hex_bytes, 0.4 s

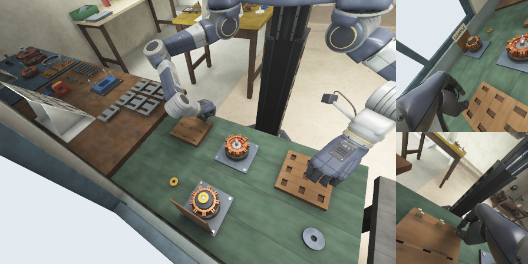R -66 586 554, 6 100 7, 62 -9 78, 0, tips 15 40 124, 17 52 126, 6 44 65, -10 41 59, -21 40 53. L 245 509 221, 0 100 0, 84 0 54, 5, tips 15 -33 124, 16 -61 125, 7 -44 74, -10 -40 66, -22 -39 60. Base. Camera 1441, -13 77 63, 99 17 0

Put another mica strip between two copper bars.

8098147107FA7FA856FE780080080080080080080080D7FA8008008007FD80C7F8800800800800800800F45800800800800800800800800800800800800800800800800800800
